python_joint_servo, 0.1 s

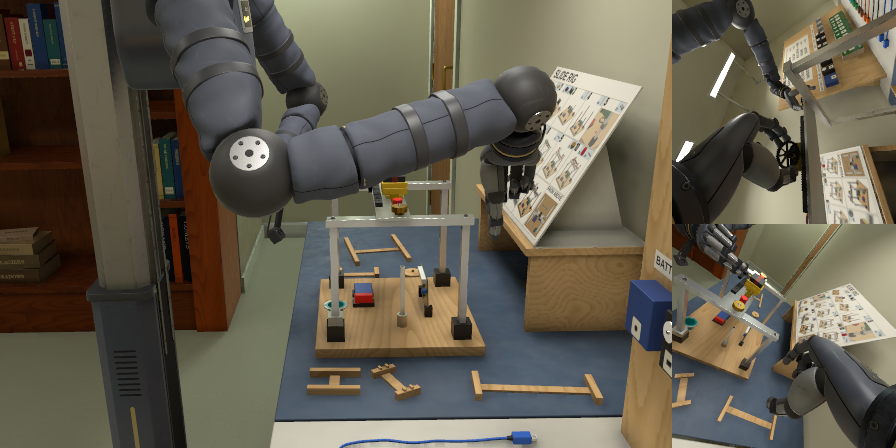R joints 19 39 -12 95 83 -85 -64, 480 -246 1089, 3 13 -99, 17 98 14, 38, tips 15 10 124, 15 82 125, 6 43 74, -10 40 66, -22 39 60. L joints 30 30 -116 109 85 78 -136, 319 -3 1087, 100 -3 0, 2 91 -42, 37, tips 15 -21 124, 24 -73 125, 6 -73 125, -10 -43 56, -22 -42 51. Torso joints 941. Base. Camera 251 -1112 1362, 1 95 -30, 100 -2 -2
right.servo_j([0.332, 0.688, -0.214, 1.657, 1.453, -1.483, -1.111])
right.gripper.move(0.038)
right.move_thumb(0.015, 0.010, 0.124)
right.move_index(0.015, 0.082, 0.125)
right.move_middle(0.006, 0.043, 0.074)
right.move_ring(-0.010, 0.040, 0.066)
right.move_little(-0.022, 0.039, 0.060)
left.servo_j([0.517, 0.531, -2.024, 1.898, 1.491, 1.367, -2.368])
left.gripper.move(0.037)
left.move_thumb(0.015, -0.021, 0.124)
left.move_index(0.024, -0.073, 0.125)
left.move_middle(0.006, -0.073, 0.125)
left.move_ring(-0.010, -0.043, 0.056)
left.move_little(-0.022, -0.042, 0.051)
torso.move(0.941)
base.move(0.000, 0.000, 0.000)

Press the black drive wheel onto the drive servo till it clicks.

right.gripper.move(0.037)
right.move_index(0.015, 0.083, 0.125)
right.move_little(-0.021, 0.039, 0.060)
left.servo_j([0.521, 0.527, -2.019, 1.894, 1.496, 1.362, -2.364])
left.gripper.move(0.022)
left.move_thumb(0.016, -0.031, 0.122)
left.move_index(0.023, -0.068, 0.124)
left.move_middle(0.006, -0.068, 0.124)
